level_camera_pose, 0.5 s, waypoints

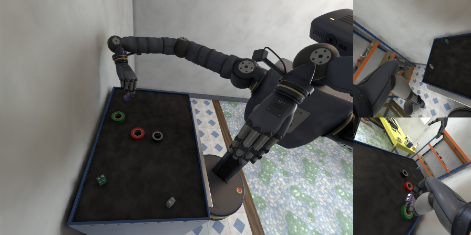R -136 516 592, 1 96 -27, 61 -22 -76, 11, tips 15 27 124, 15 64 126, 7 44 64, -10 42 57, -22 41 51. L 230 313 237, 0 100 0, 66 0 75, 96, tips 15 12 123, 21 -106 124, 4 -106 125, -13 -107 122, -28 -104 102. Camera 632, 12 73 67, 99 -17 0
R466629398501596473561478424011t500500500i500500500m500500500r500500500l500500500 L557578309500600500566500575096t500500500i500500500m500500500r500500500l500500500

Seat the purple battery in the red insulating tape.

R471629383535592484518476405000t501511497i501490497m500500499r500501499 L558578309
